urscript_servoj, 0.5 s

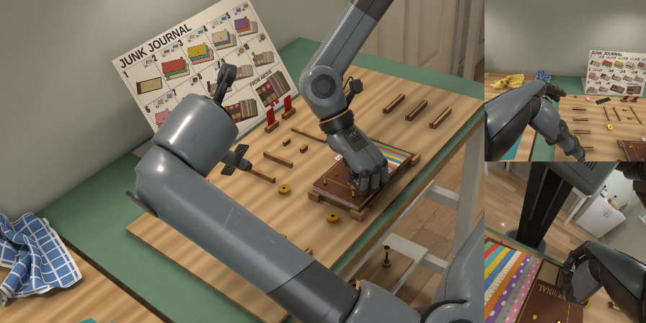R joints 113 27 -120 90 -18 59 64, 377 88 848, 6 -4 -100, -92 38 -8, 0, tips 17 41 106, 24 50 107, 6 43 72, -13 40 64. L joints 10 75 24 91 -80 86 -155, 503 377 1087, -2 -61 -79, -99 -12 12, 96, tips 17 13 122, 29 -106 123, 6 -107 125, -18 -107 121. Torso joints 555. Base. Camera 58 865 1581, 49 -63 -61, -84 -52 -14
servoj([1.9695, 0.4628, -2.0966, 1.5674, -0.3221, 1.0374, 1.1238]) # right
rq_move(255) # right
set_thumb([0.017, 0.041, 0.106]) # right
set_index([0.024, 0.050, 0.107]) # right
set_middle([0.006, 0.043, 0.072]) # right
set_ring([-0.013, 0.040, 0.064]) # right
servoj([0.1724, 1.3092, 0.4272, 1.5816, -1.4044, 1.4960, -2.6971]) # left
rq_move(0) # left
set_thumb([0.017, 0.013, 0.122]) # left
set_index([0.029, -0.106, 0.123]) # left
set_middle([0.006, -0.107, 0.125]) # left
set_ring([-0.018, -0.107, 0.121]) # left
set_torso([0.555])
set_base([0.000, 0.000, 0.0000])

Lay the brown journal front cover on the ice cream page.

servoj([1.9825, 0.4785, -2.0803, 1.5675, -0.3203, 1.0761, 1.1095]) # right
rq_move(243) # right
set_thumb([0.017, 0.030, 0.108]) # right
set_index([0.026, 0.062, 0.109]) # right
set_middle([0.006, 0.044, 0.075]) # right
set_ring([-0.014, 0.041, 0.067]) # right
